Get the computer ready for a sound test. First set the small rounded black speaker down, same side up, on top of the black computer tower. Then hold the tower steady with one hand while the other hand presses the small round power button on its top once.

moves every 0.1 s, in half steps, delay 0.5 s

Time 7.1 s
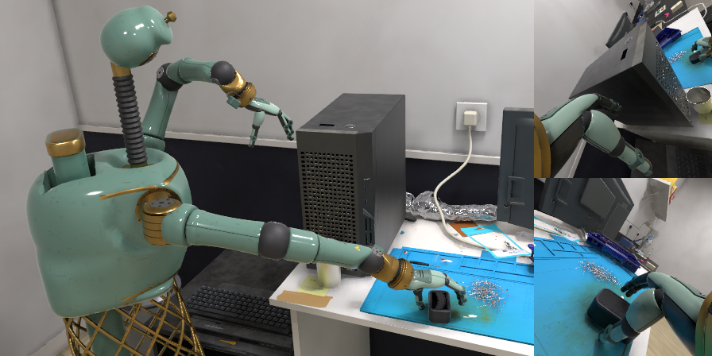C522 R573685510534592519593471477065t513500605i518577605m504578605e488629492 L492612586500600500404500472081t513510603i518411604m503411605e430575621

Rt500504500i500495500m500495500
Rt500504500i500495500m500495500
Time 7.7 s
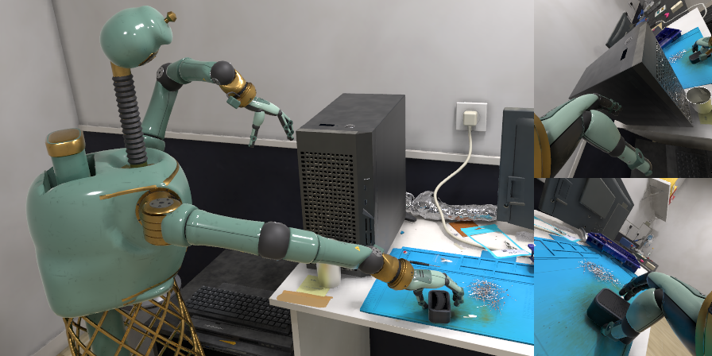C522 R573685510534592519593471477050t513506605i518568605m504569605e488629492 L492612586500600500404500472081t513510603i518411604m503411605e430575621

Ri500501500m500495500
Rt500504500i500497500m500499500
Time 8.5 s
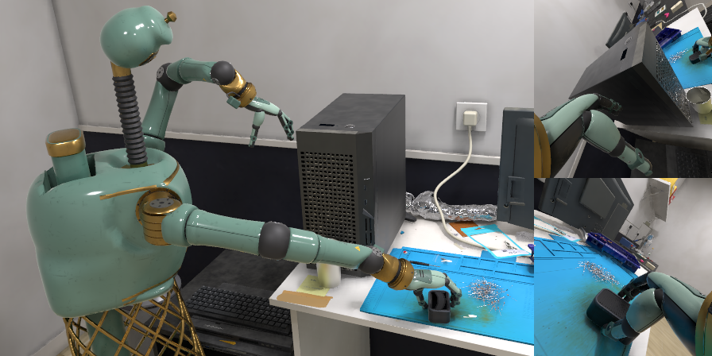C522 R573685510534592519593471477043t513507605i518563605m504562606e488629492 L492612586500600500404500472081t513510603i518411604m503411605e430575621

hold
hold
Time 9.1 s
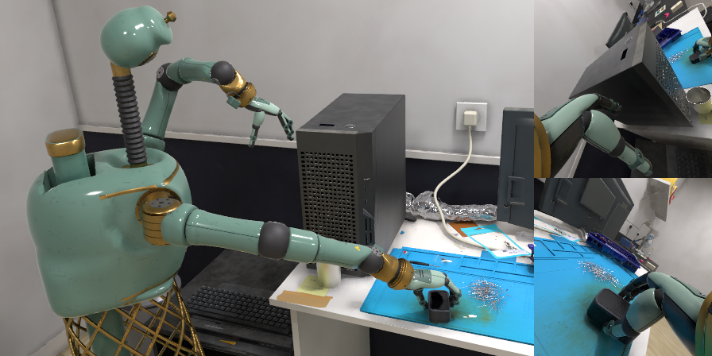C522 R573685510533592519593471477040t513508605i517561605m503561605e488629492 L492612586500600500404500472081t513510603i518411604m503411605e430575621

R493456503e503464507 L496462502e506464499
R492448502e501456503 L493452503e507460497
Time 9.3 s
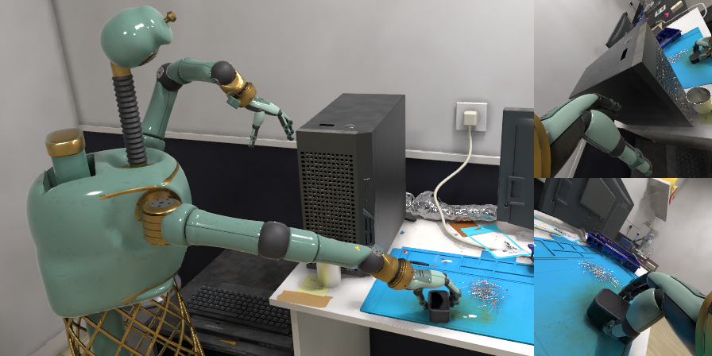C522 R573685510533592519593471477040t513508605i517561605m503561605e488629492 L492612586500600500404500472081t513510603i518411604m503411605e430575621

R492446502e501456503 L496448502e507460497
R493452503e501460506 L496456502e508460496
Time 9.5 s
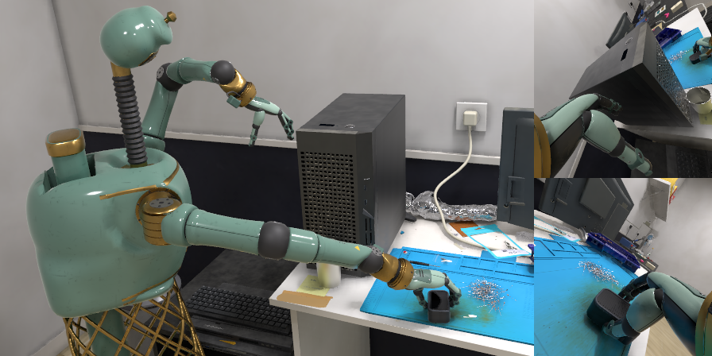C522 R573684510533592519593471477040t513508605i517561605m503560605e488628491 L492610586500600500404500472081t513510603i518411604m503411605e430574620

R493460503e503462507 L497462501e507462497
R492460502e503464507 L497462501e507462497
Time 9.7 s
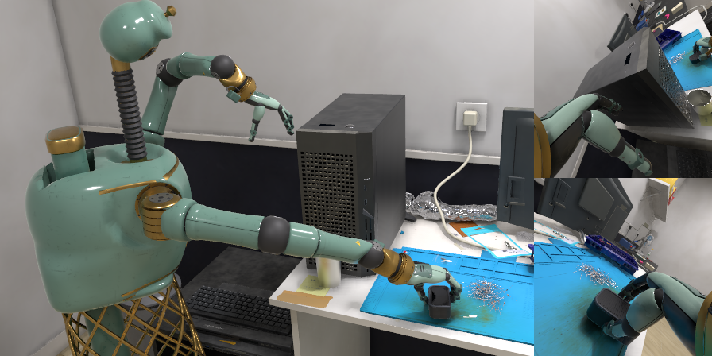C522 R573679510533592519593471477040t513508605i517561605m503560605e488624491 L492606586500600500404500472081t513510603i518411604m503411605e429570620

R492456502e501462506 L496458502e507462497
R492458502e503462507 L496458502e507462497
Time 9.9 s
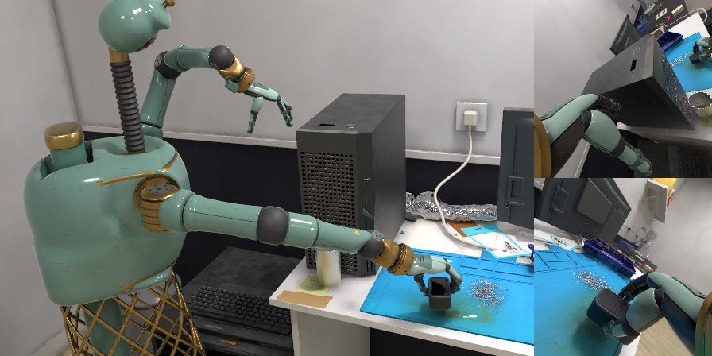C522 R573673510534592519593471477040t513508605i517561605m503560605e488618491 L492600586500600500404500472081t513510603i518411604m503411605e429565620

R492460502e502464508 L496462502e508464498
R493460503e502466508 L496464502e508464498
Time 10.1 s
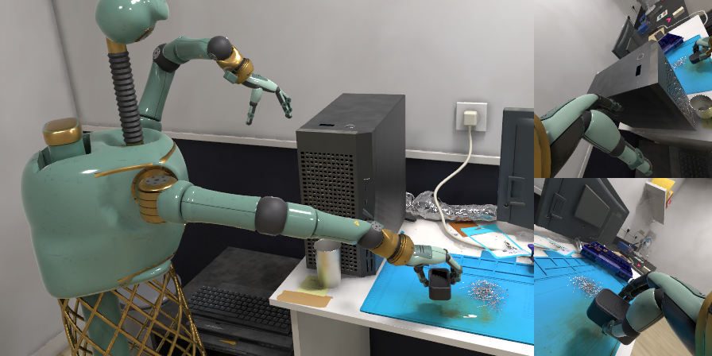C522 R573669510534592519593471477040t513508605i517561605m503560605e488614491 L492595586500600500404500472081t513510603i518411604m503411605e429560620

R493460503e503466507 L496462502e508464498
R492460502e503466507 L496462502e507464497
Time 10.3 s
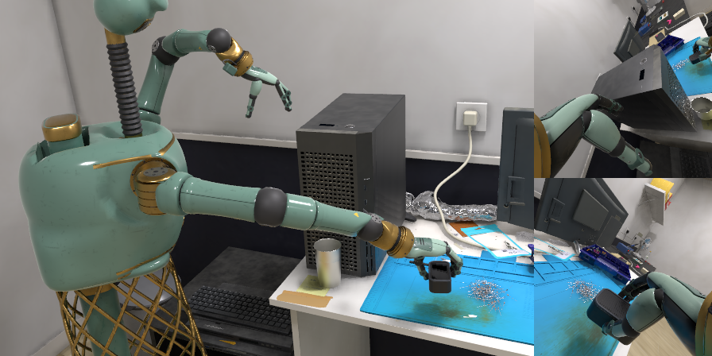C522 R573664510534592519593471477040t513508605i517561605m503560605e488609491 L492591586500600500404500472081t513510603i518411604m503411605e429556620

R492464502e502468508 L496466502e508464498
R492474502e502476511 L496476502e509466501
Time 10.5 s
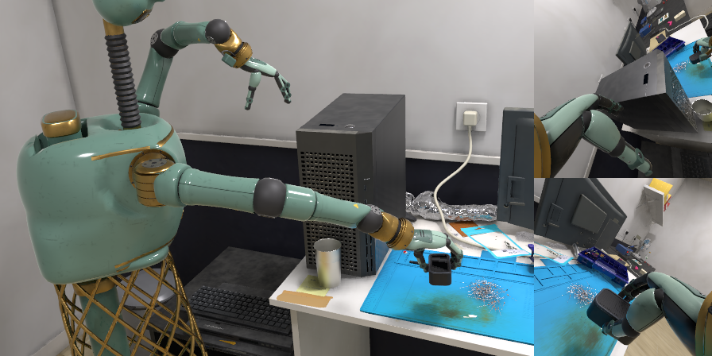C522 R573660510534592519593471477040t513508605i517561605m503560605e488605491 L492586586500600500404500472081t513510603i518411604m503411605e429551620

Re502490511
hold
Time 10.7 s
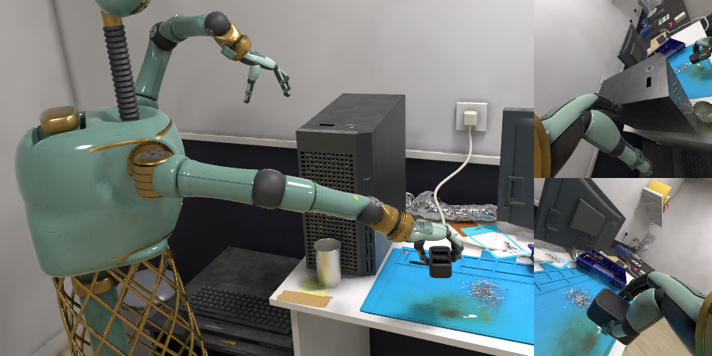C522 R573655510534592519593471477040t513508605i517561605m503560605e488600491 L492582586500600500404500472081t513510603i518411604m503411605e429547620

L497500501
hold
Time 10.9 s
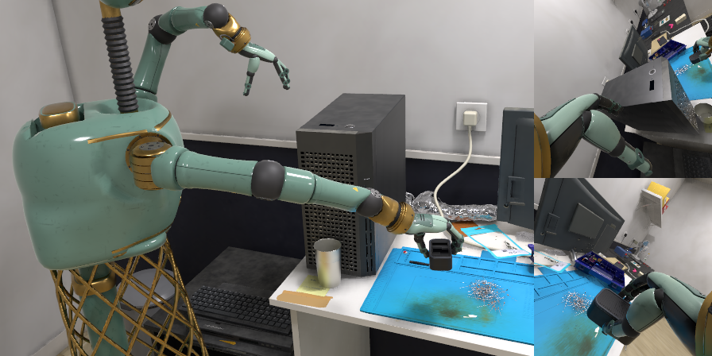C522 R573651510534592519593471477040t513508605i517561605m503560605e488596491 L492578586500600500404500472081t513510603i518411604m503411605e429543620

hold
R486472514500496500500 L498504506500504493500t500497501i500503501m500503500
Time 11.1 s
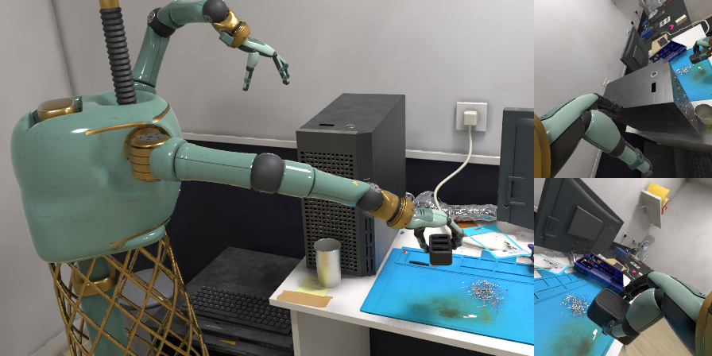C522 R573650510534592519593471477040t513508605i517561605m503560605e488595491 L492577586500600500404500472081t513510603i518411604m503411605e429540621

R479444532500494500500 L504512512499510483500t500489501i500511501m500512500
R474426543500494500500 L508518517501512477500t500488501i500511501m500512500
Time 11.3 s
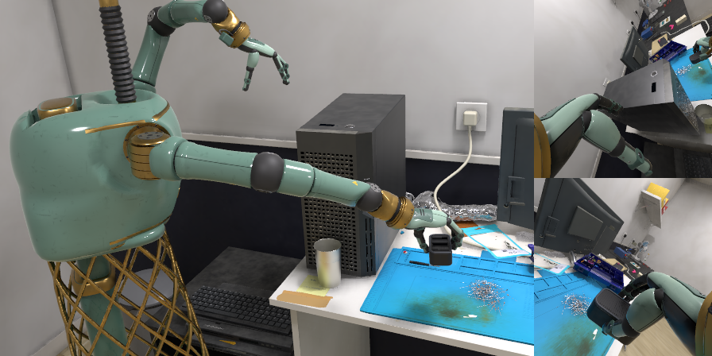C522 R573650510534592519593471477040t513508605i517561605m503560605e488595492 L492577586500600500404500472081t513510603i518411604m503411605e430540621

R471416550500494500500 L509520518501514474500t500496501i500503500m500502500
R472410553500492500500 L512522518500516471500t500486501i500509501m500504500
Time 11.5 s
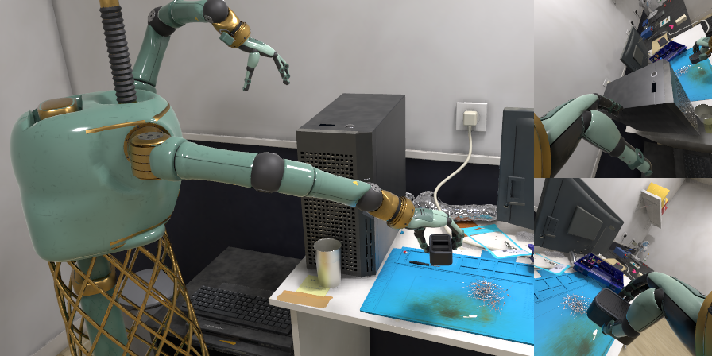C522 R574650510534592519593471477040t513508605i517561605m503560605e488595491 L492577586500600500404500472081t513510603i518411604m503411605e430540621

R474408553500492500500 L513522516500518471500t500499500i500501500m500501500
R476408554500492500500 L513522516502518472500t500486500i500510501m500507500
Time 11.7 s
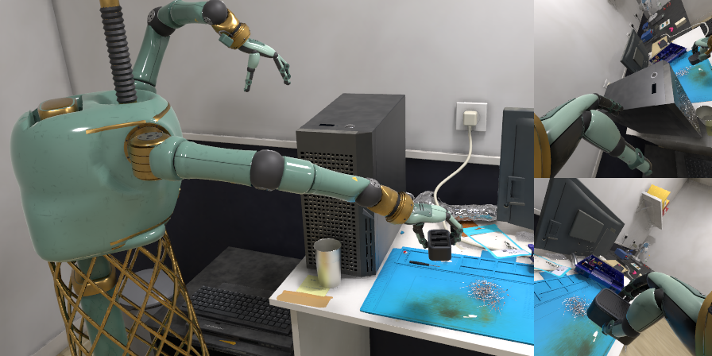C522 R572645513533592520593471480040t512508605i517561605m503560605e487591489 L493578587506600500403506475080t513507604i518415605m503414605e428541624

R476408554500492500500 L513524516502516472500t501477497i499514499m500509499
R474408553500490500500 L513524516500516471500t500502500i500499500m500501500
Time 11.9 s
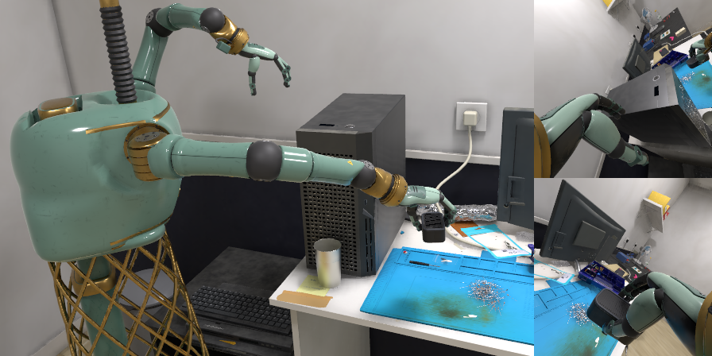C522 R570635518533592520594471482040t512508605i517561605m503560605e486585487 L495580589516599500403516480066t513500605i518421606m504421605e426542627

R474408553500490500500 L512524518500518471500t500511499i500493499
R473408554500492500500e499468531 L512522518501518469500
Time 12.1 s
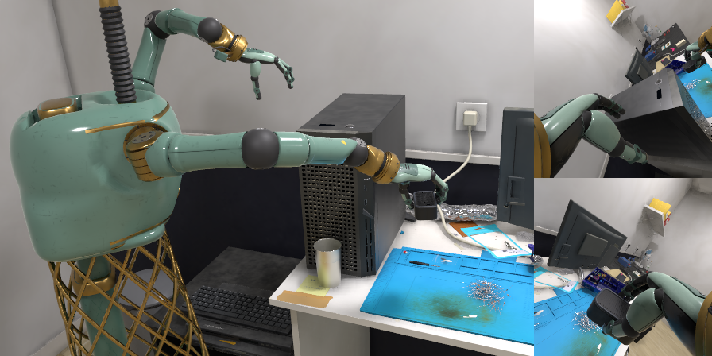C522 R567625524532592521594471485040t512508605i517561605m503560605e485579487 L497583591527596498404526487059t513494606i518425606m504422605e425544631

R473410559500492500500 L512522518501518469500
R471418565500490500500 L514522519500516471500
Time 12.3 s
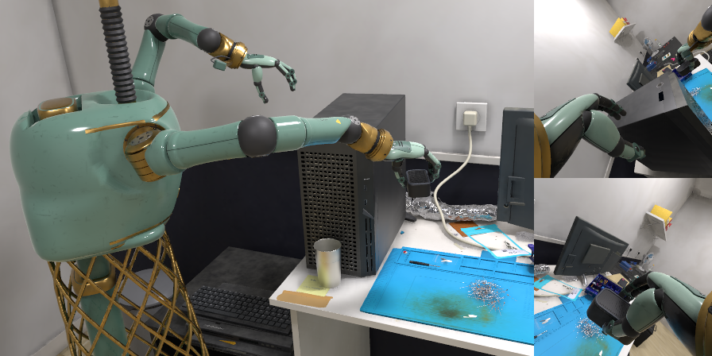C522 R565615530532592522595471487040t512508605i517561605m503560605e485574489 L499585593537593497407536493047t513488605i518430606m504426605e424547635

R468428573501490498500 L513522516501514474500t500501500
R463442581501492498500 L510520514501514477500
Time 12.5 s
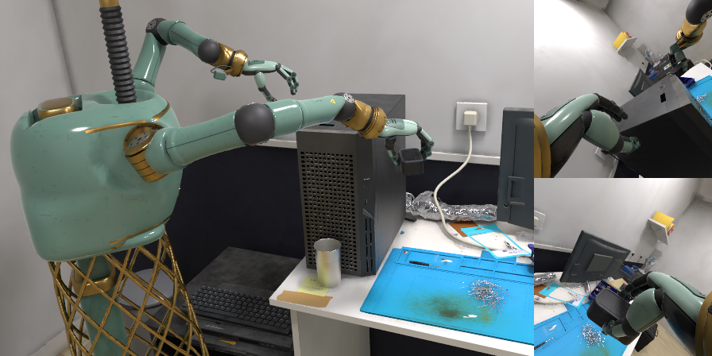C522 R563605536531592523595471491040t512508605i517561605m503560605e484569491 L502588594546588494411546499051t513490606i517428606m504425605e424551639

R461454587500492500500 L509516511502512479500
R459470593500494500500e500492572 L508512510501510481500
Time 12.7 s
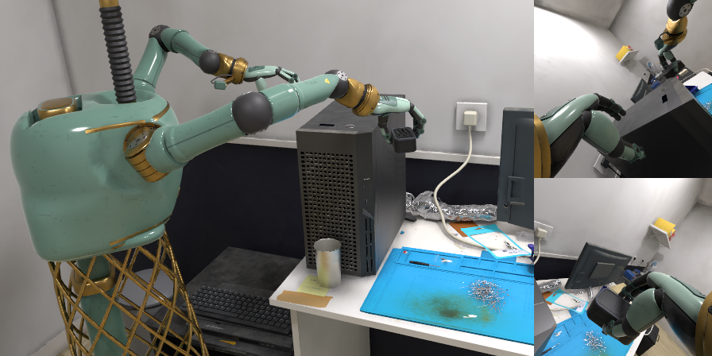C522 R560595542530592524595471494040t512508605i517561605m503560605e484565494 L504590596556582491418556505061t513497605i518424606m503424605e425557644

R458486595501494498500 L504510508500508486500
R458498592503492499500 L502506504500504493500
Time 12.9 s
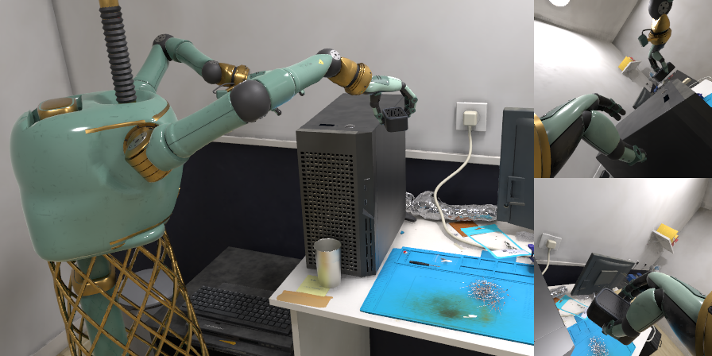C522 R556585553529592525596471498040t512508605i517561605m503560605e483561499 L506593598564575486425566511062t513498605i518423605m503424605e425563648

R460504584502492501500
R467512571500494500500
